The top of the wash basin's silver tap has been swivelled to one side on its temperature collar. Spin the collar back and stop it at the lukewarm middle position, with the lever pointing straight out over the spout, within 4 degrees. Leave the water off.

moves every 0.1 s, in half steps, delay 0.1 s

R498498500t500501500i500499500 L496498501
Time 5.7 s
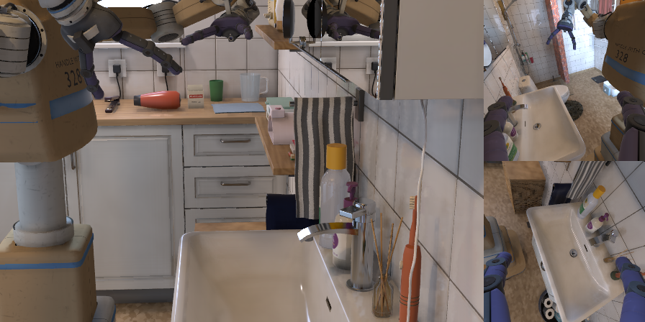C515 R456537521545573551589470465126t500426646i500574647e379513463 L485531642476519405404510526126t500575646i500426647e446526722

R511506502500502500500t500505500i500495500
R529516503502506502500t500506500i500494500
R549526502503508506500t500511500i500489500
R567536501503510506500t500505501i500496501
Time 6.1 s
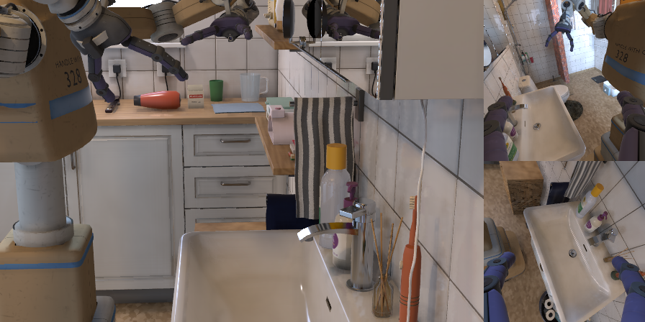C515 R461540522545573551588471463120t500431646i500568647e382513462 L485531642476519405404510526126t500575646i500426647e446526723

R577542499505512505500t500508502i500486503
R581544497505514507500t500506499i500491499
R585546496503516508500t500507499
R586546496503516506500t500506499i500495498
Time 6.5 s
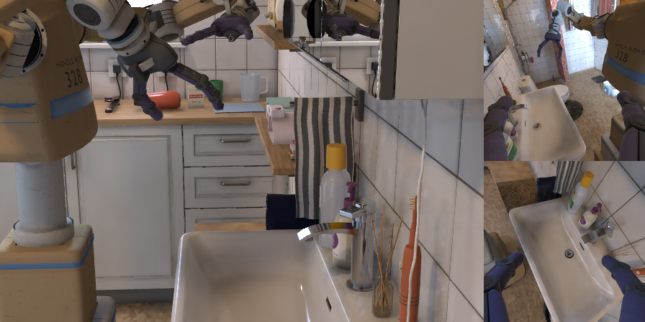C515 R478550521545574550586479454096t500442647i500554648e400516460 L485531642476519405404510526126t500575646i500426647e446526722

R585546496505516505500t500506499i500490499
R585546496505516505500t500507500i500488500
R587546498503514506500t500508500i500488500e579536525
R585546498503514506500t500508500i500488500e574526528
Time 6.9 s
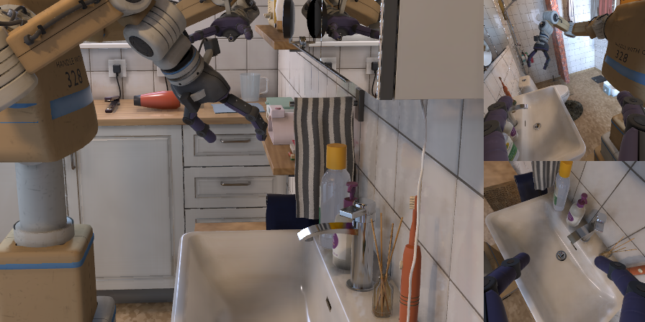C515 R498561520546574549582486445078t500450646i500544647e420526463 L485531642476519405404510526126t500575646i500426647e446526723

R585544500503516506500t500507500i500489500e570524533
R585546502503516506500t500507500i500495500
R584546506503516506500t500507500i500496500
R585548512503516506500t500502500i500496500
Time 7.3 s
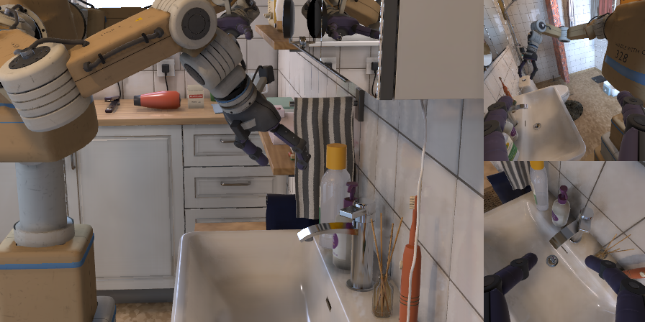C515 R517572520546576547577492437058t500459646i500534647e435532469 L485531642476519405404510526126t500575646i500426647e446526723

R578546517503514506500t500508499i500485497
R571544523503514506500t500505500i500499500
R557534525503512504500t500505500
R539524526502510502500t500502500
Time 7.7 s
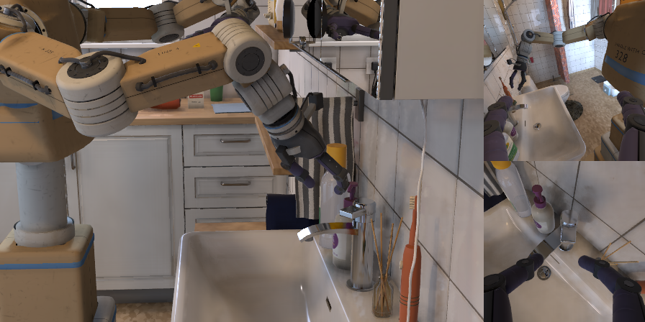C515 R534583523546577545571499429044t500466646i500527646e449536480 L485531642476519405404510526126t500575646i500426647e446526723

R523512518
hold
hold
hold
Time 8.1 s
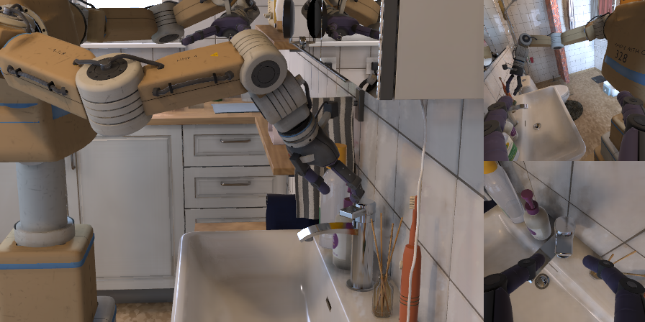C515 R539586526547577544568500427047t500468646i500531647e453537486 L485531642476519405404510526126t500575646i500426647e446526723

hold
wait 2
R494494501
hold
hold
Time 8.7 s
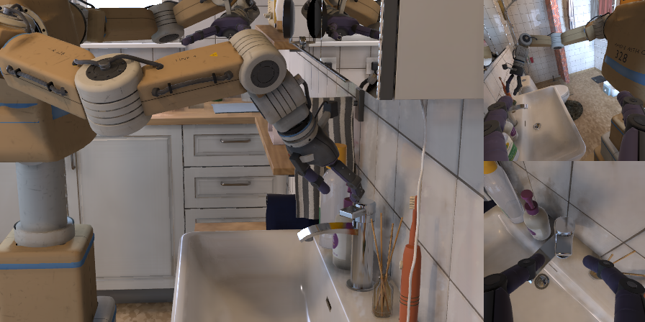C515 R539585526547577544568500427047t500468646i500531647e453537485 L485531642476519405404510526126t500575646i500426647e446526723

hold
R501512508
R509528515
R513536518500500502500
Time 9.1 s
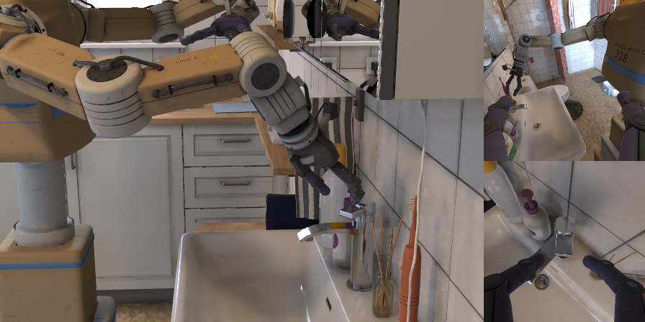C515 R539587527547577544568500427047t500468646i500531647e453538486 L485531642476519405404510527126t500575646i500426647e446526723

R515534518
R513526516
R508518513
R501508508
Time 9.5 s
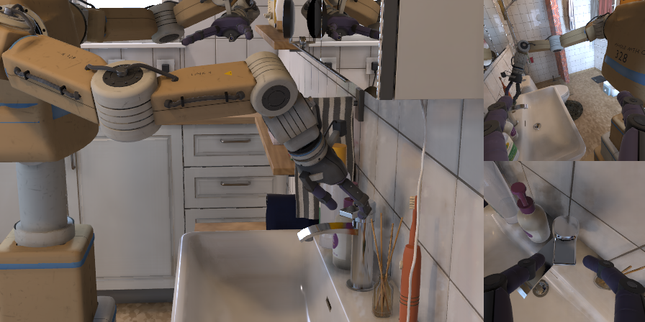C515 R543595531546577544568501427047t500468646i500531647e457540491 L485531642476519405404510527126t500575646i500426647e446526723

hold
R496496501
Rt500505500i500495500
hold
Rt500505500i500495500
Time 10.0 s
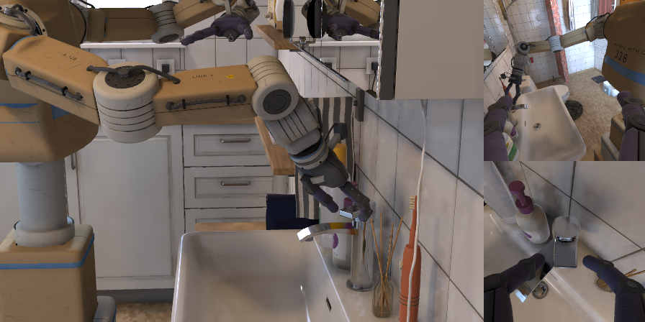C515 R543595531546577544568500427045t500469646i500530647e457541492 L485531642476519405404510526126t500575646i500426647e446526723

Rt500505500i500495500
Rt500504500i500495500
Rt500504500i500495500
Rt500504500i500495500
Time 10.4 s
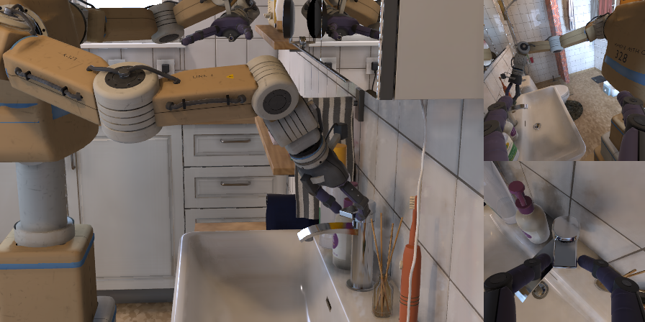C515 R543595531546577544568500427032t500476646i500524647e457541492 L485531642476519405404510526126t500575646i500426647e446526723

Rt500504500i500499500
Rt500499500i500499499
Rt500504498i500491497
Rt500509497i500483495
Rt500513496i500479493
R496496501500502500500
R493498505500508500500
R491498508500516500500
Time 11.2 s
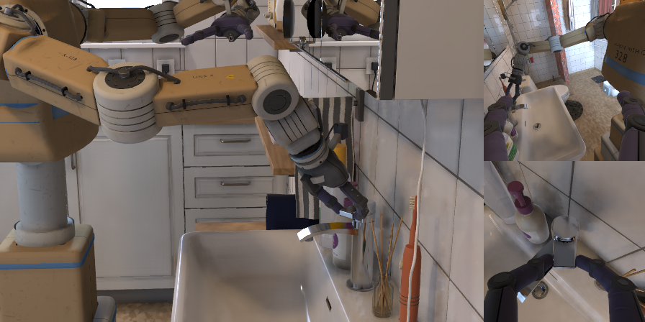C515 R544596531547577543567500426025t500479646i500520646e457541492 L485531642476519405404510527126t500575646i500426647e446526723

R489500510500524500500t500512496
R488500512500528500500
R488498514500530500500
R488498514500532500500
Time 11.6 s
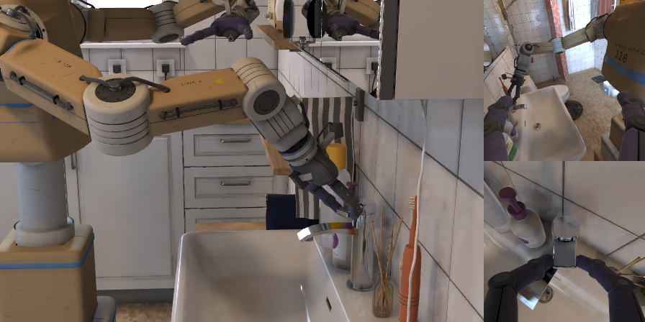C515 R542596533554577534552500415025t500479646i500520646e454545489 L485531642476519405404510527126t500575646i500426647e446526723

R490498516500532498500e499538520
R491498520500532498500e502566546
R493496517500532500500e504580570
R495498517500532500500e502576583
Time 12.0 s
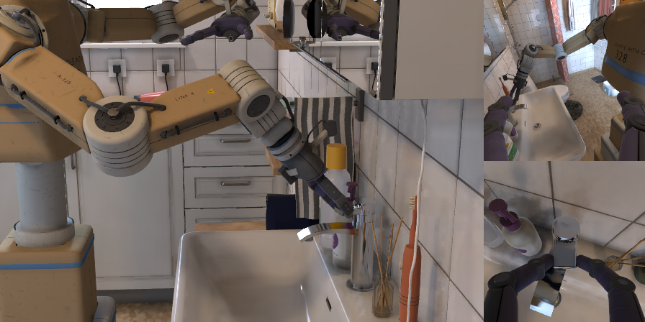C515 R541595536561577519530500405025t500480646i500521647e453553493 L485531642476519405404510527126t500575646i500426647e446526723

R494498515500532500500e501560581
R494498515500528500500e502544571
R496500513500524500500e501530555
R495498509500518500500e500516536
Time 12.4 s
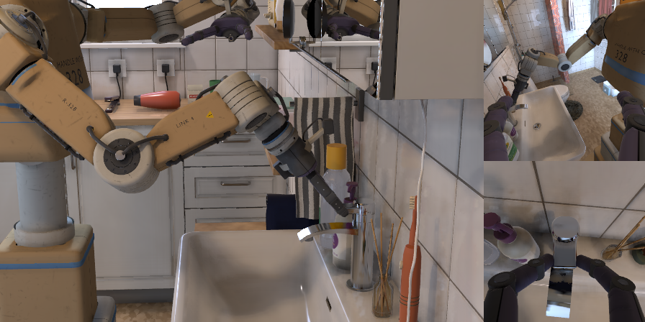C515 R541596538564577506509501400025t500480646i500521647e453567509 L485531642476519405404510527126t500575646i500426647e446526723

R495498505498510500500e501506520
R496498503
R496498503500500500500
hold
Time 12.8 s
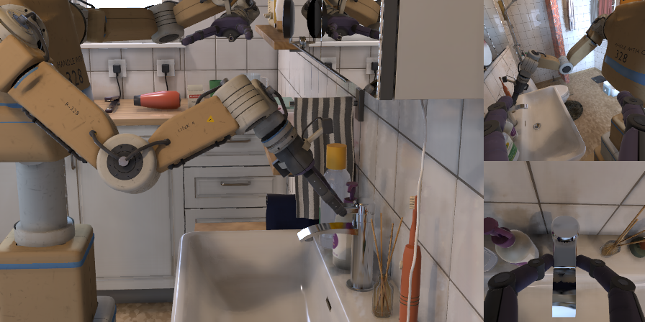C515 R540596539564577501502500400025t500480646i500521647e453570514 L485531642476519405404510527126t500575646i500426647e446526723

R496498501
Rt500509497i500485495
Rt500503499i500495499
Rt500499500i500501500
Rt500497500i500503500
Rt500495500i500504500
Rt500490500i500510499
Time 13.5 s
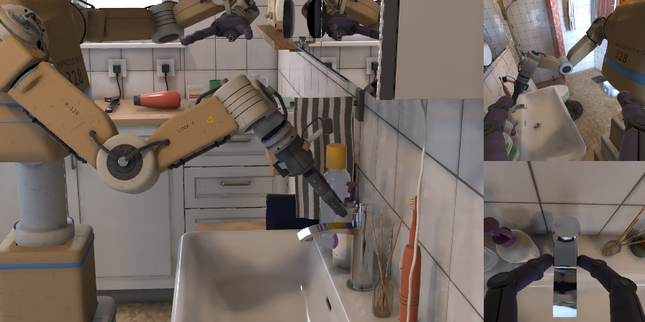C515 R540596539564577502502500400029t500478646i500523647e453570514 L485531642476519405404510526126t500575646i500426647e446526723

hold
Ri500505500
hold
hold
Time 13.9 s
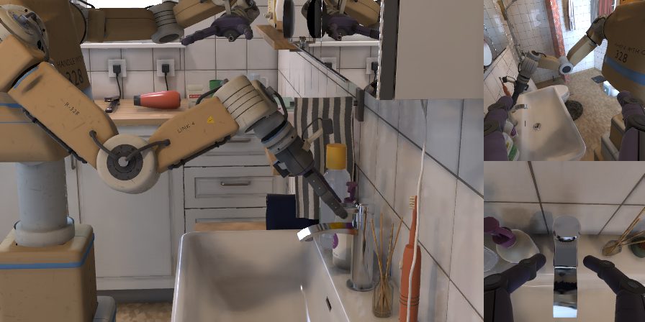C515 R540596539564577502502500400047t500468646i500532646e453570514 L485531642476519405404510526126t500575646i500426647e446526723

hold
Re493514521
Re485530543
R496496501e481532546
Re480528538
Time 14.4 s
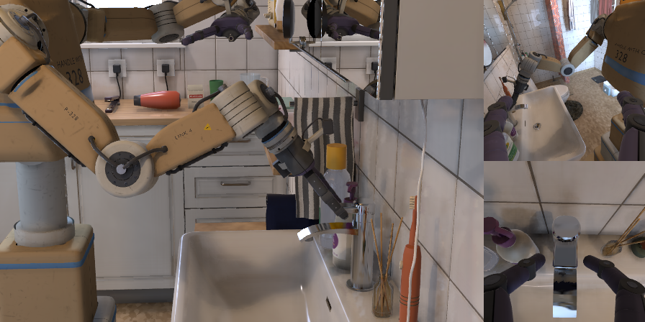C515 R541596539564577502503501400047t500468646i500532647e451573519 L485531642476519405404510526126t500575646i500426647e446526723

Re479524530
Re482520523
Re483516517
Re484514515
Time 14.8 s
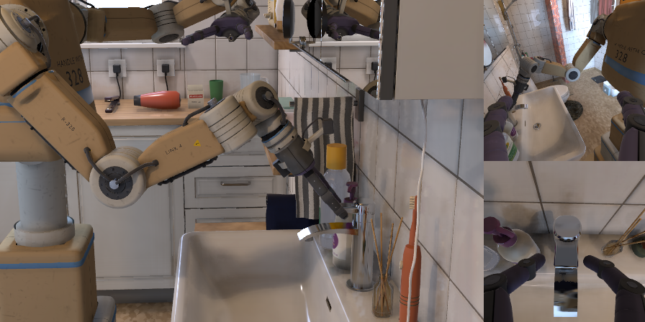C515 R540596539564577502503501400047t500468646i500532647e447579528 L485531642476519405404510527126t500575646i500426647e446526723

Re488510510
Re491508510
Re493506509
hold
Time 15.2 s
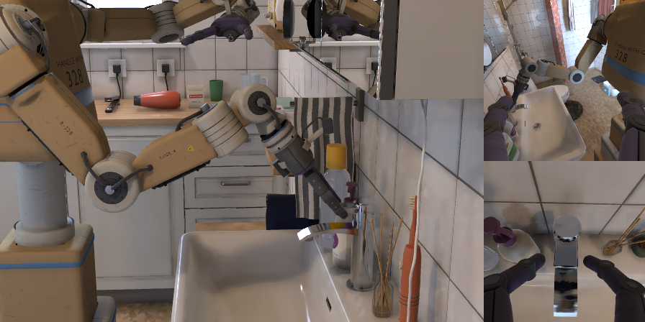C515 R540596539564577502503501400047t500468646i500532647e443582532 L485531642476519405404510527126t500575646i500426647e446526723

Re499500508
R487486496
R473470496
R458456493500498500500
